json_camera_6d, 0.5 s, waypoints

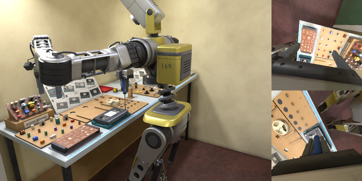R -64 -7 1164, 1 95 30, 65 22 -73, 25. L -365 11 869, 3 95 30, -84 -14 52, 110. Base. Camera 1304, -2 -95 -30
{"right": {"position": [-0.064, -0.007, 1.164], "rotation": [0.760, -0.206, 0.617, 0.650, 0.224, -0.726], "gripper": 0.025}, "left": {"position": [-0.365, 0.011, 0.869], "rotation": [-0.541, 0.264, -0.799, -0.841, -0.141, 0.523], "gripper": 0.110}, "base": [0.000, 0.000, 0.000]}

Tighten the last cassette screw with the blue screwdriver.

{"right": {"position": [-0.064, 0.003, 1.168], "rotation": [0.937, -0.116, 0.328, 0.348, 0.285, -0.893], "gripper": 0.015}, "left": {"position": [-0.365, 0.012, 0.869], "rotation": [-0.541, 0.263, -0.799, -0.840, -0.141, 0.523], "gripper": 0.110}, "base": [0.000, 0.000, 0.000]}
